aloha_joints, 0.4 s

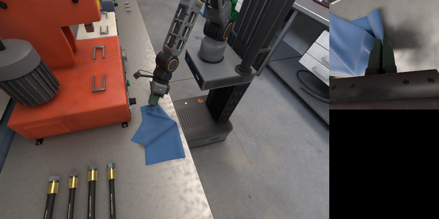R joints -34 27 118 11 5 -144, 464 278 30, 41 29 -87, -13 -92 -37, 2. Torso joints 504. Camera 525 728 578, -15 -58 -80, -97 24 1
[-0.596, 0.476, 2.061, 0.187, 0.083, -2.518, 0.02, 0.504]

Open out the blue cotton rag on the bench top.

[-0.599, 0.465, 2.061, 0.150, 0.093, -2.478, 0.40, 0.504]
